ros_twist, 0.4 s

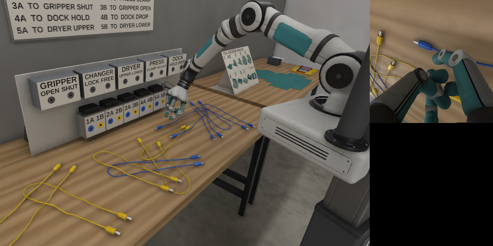R 696 176 60, -5 50 -87, -52 -76 -40, 32, tips 0 29 99, 15 -5 146, 16 22 108, -10 13 147, 14 5 118. Base. Camera -252 791 593, 71 -54 -45, -57 -82 9

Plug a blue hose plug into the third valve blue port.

twist: {linear: {x: 0.002, y: 0.054, z: -0.034}, angular: {x: 0.00, y: 0.00, z: 0.15}}
gripper: {position: 0.032}
thumb: {thumb_x: 0.000, thumb_y: 0.000, thumb_z: 0.000}
index: {index_x: 0.000, index_y: 0.000, index_z: 0.000}
middle: {middle_x: 0.000, middle_y: 0.000, middle_z: 0.000}
ring: {ring_x: 0.000, ring_y: 0.000, ring_z: 0.000}
little: {little_x: 0.000, little_y: 0.000, little_z: 0.000}
cmd_vel: {linear: {x: 0.000, y: 0.000}, angular: {z: 0.000}}
